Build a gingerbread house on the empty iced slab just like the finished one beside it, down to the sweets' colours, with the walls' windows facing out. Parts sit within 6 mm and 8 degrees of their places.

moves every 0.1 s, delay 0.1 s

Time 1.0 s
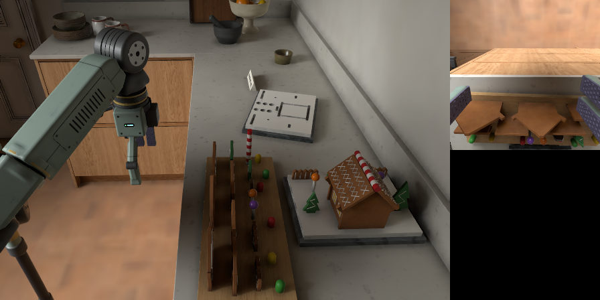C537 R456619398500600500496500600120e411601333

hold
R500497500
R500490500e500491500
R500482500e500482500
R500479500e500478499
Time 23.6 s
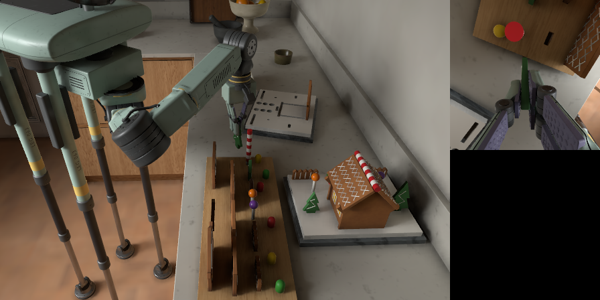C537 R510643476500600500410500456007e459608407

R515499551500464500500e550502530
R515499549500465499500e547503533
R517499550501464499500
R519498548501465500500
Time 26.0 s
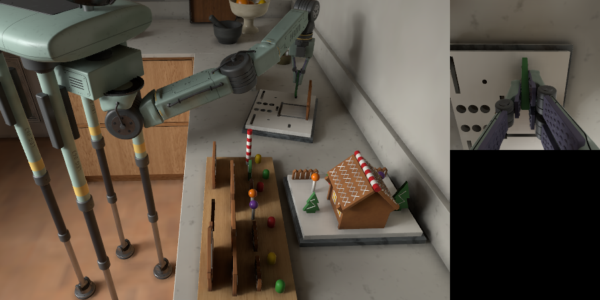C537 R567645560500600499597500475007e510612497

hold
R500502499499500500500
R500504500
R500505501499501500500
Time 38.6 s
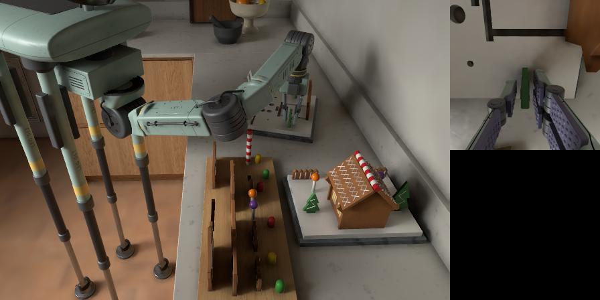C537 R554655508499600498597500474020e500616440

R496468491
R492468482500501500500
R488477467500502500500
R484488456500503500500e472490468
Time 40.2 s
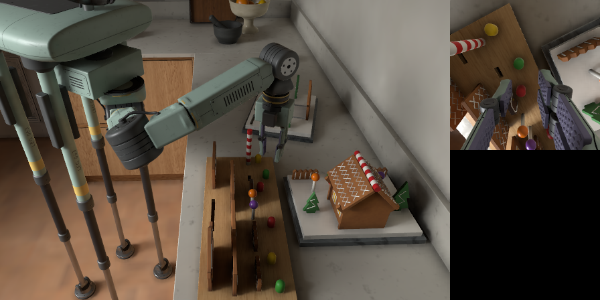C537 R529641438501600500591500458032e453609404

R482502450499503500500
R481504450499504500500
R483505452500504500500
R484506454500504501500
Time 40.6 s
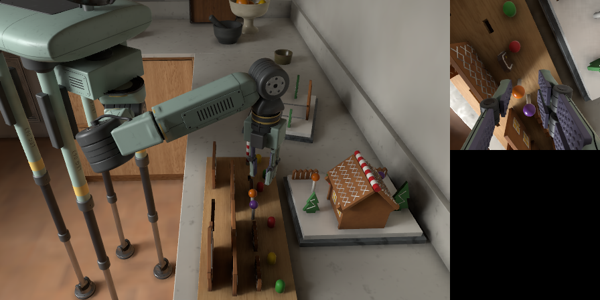C537 R522642417501600500588499453032e439609400

R488508467
R493510481e489500499
R498507493e493496501
Re497497501
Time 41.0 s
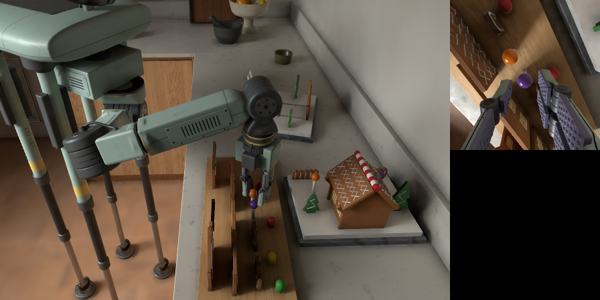C537 R518646405500600500587500451032e432612399

hold
hold
R499509500500501500500
R499518500
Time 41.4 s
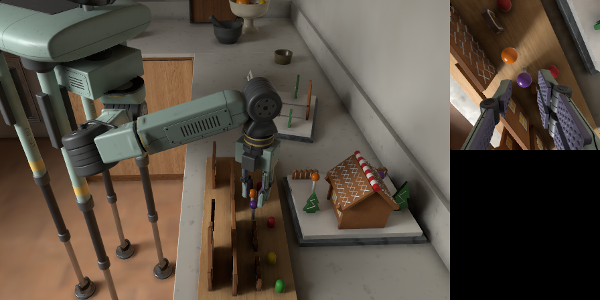C537 R518646405500600500587500451032e432611399

R499520500
R500516500
R500511501
R500507501
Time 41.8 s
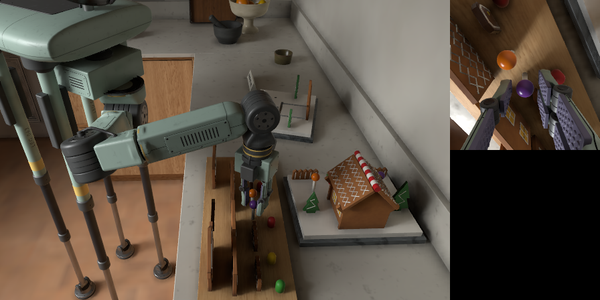C537 R518654405500600500587500450032e430614398

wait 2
R500500500
hold
R500500500500500500485
hold
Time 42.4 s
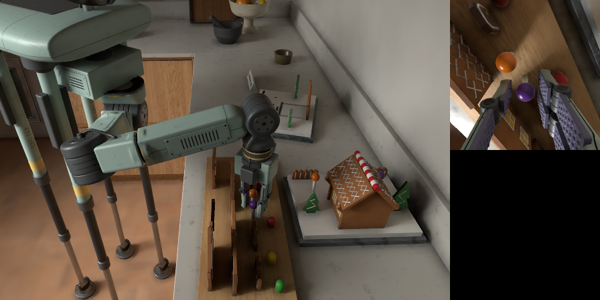C537 R518655405500600500587500450032e430615397

hold
hold
R500498500
R500489500
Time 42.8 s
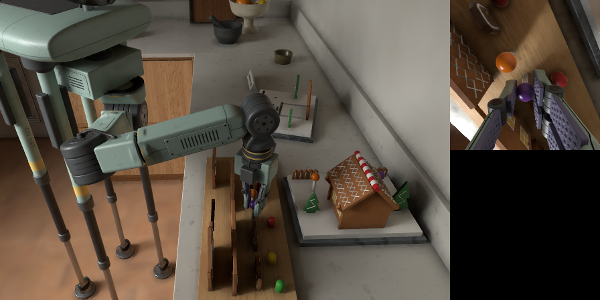C537 R518655405500600500587500450020e430615397

R500478501500500500497
R500464504500499500497
R501455509500498500500
R504453520500495500500
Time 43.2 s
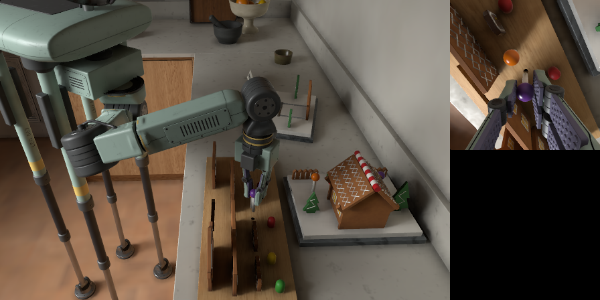C537 R518644406500600500587500451020e431611399

R508458531500492500500
R510469540500491500500
R512480546500490500500
R511489551500490500500
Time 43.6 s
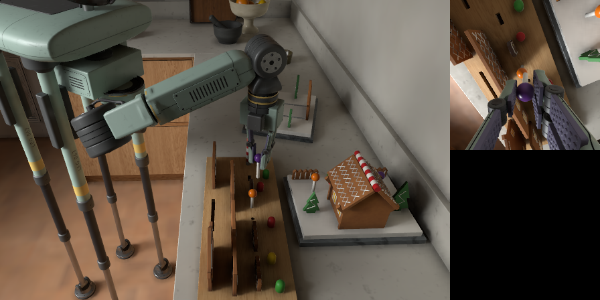C537 R521628420501600500592499461020e437602403

R510496553500490500500
R510501554500490500500
R511505554501490500500
R512507554501490500500
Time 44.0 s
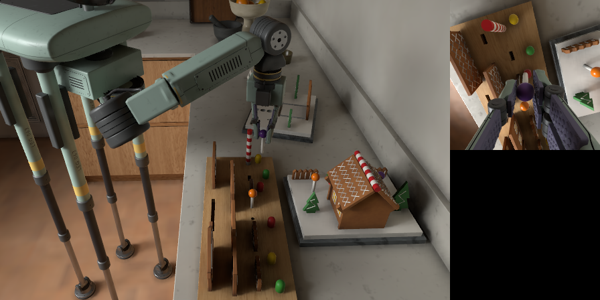C537 R525626442500600499597499475020e447598407

R511507553501490500500
R511507553500489500500
R511507552500489500500e529494517
R511507551501490500500e529494519
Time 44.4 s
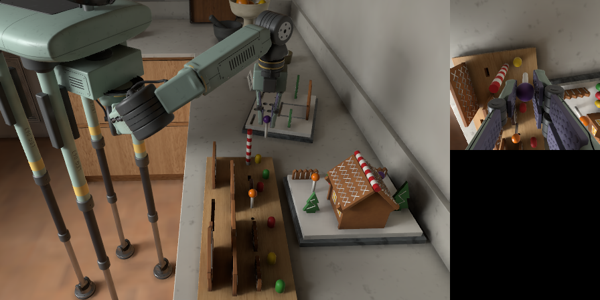C537 R529629464500600499600500490020e459596413

R511507552501490500500e536504519
R511506553501490500500e542512520
R512507555501490500500e541509525
R512507553500490499500
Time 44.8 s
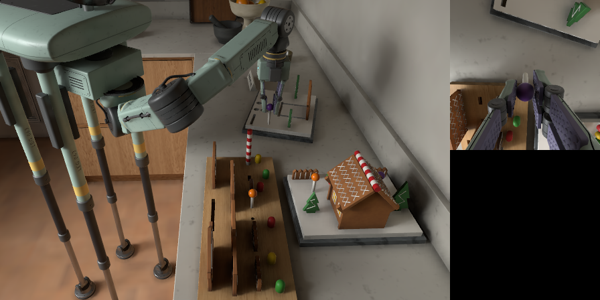C537 R534632487500600500600500505020e474597421

R511507553500490499500
R510507552500490500500
R511508552501490500500
R511508551501490499500
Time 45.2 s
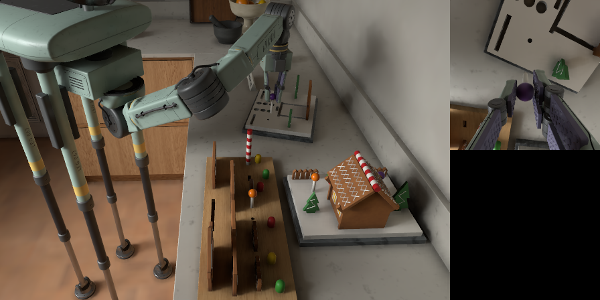C537 R538635509499600499598501519020e488597435

R512508552501490499500
R512508552500490499500
R512507551500490499500
R511508551501490500500
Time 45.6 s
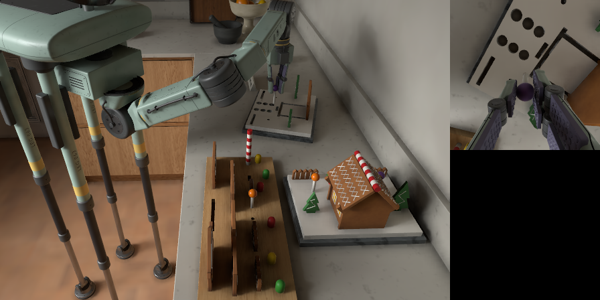C537 R543639531500600499594500534020e499599452

R511509552501490500500
R511511550500490499500
R510511546500491499500
R506513532501494499500
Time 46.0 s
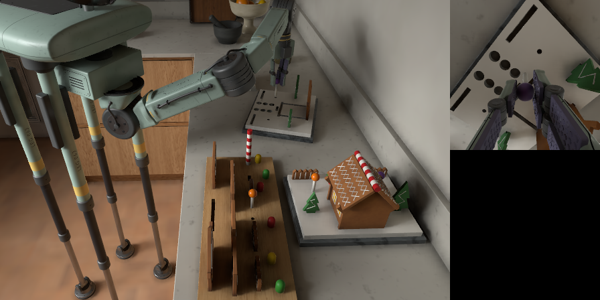C537 R547643552500600499588501547020e506602472

R503513517501497499500
R502509506
hold
hold
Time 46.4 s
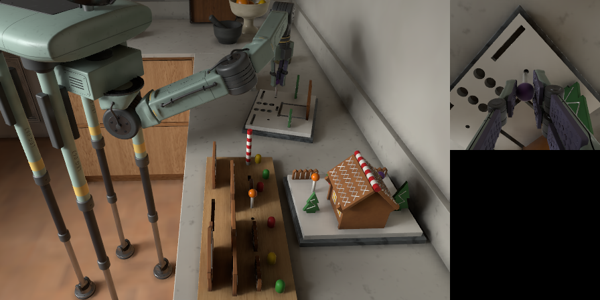C537 R548647559500600500586500550020e508605481

hold
hold
R500502501
R500504502
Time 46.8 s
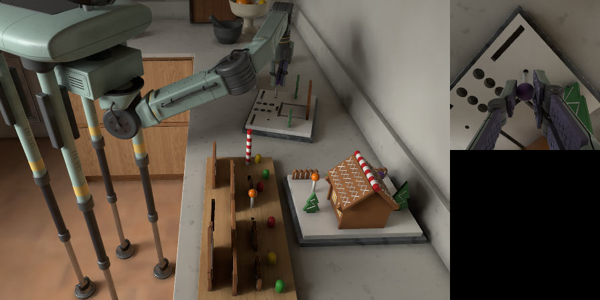C537 R548647559500600500586500550020e508605480

R500505502
R500504501
R500504500
R500504500
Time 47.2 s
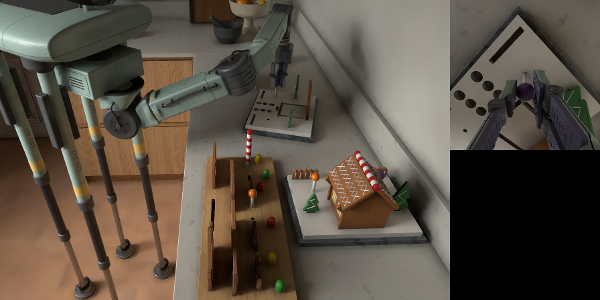C537 R548649560500600500586500550020e509606481

R500505500
R500505500
R500505500
R500504500
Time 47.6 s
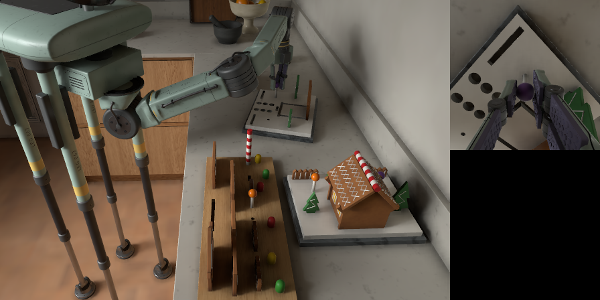C537 R548651560500600500586500550020e509606480

hold
hold
R500501500500500501511
hold
hold
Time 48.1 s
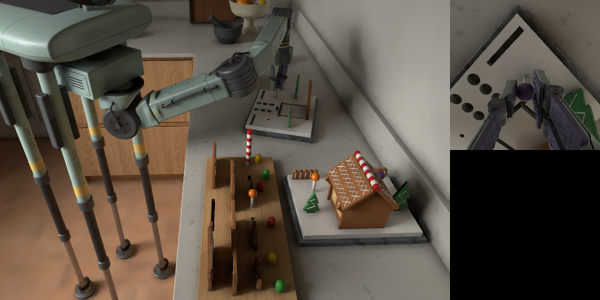C537 R548652560500600500586500550020e509607480

hold
hold
hold
hold
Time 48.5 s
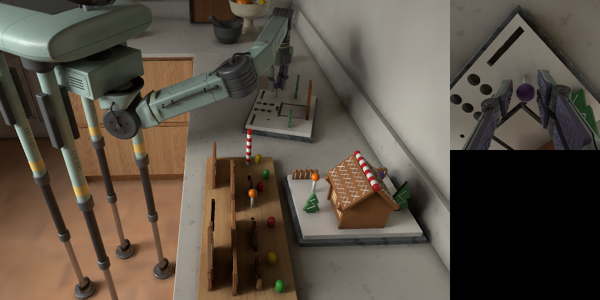C537 R548652560500600500586500550031e509607480

R500489500
R499479498
R496475484500502499500
R493477468500505500500
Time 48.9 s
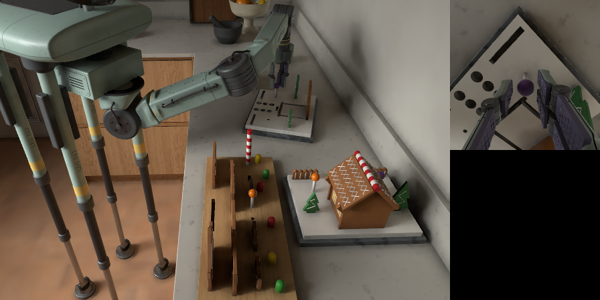C537 R548648560500600500586500550031e508605481

R492482455500508500500
R491486450500508500500
R489490448500509501500
R488491446500509501500
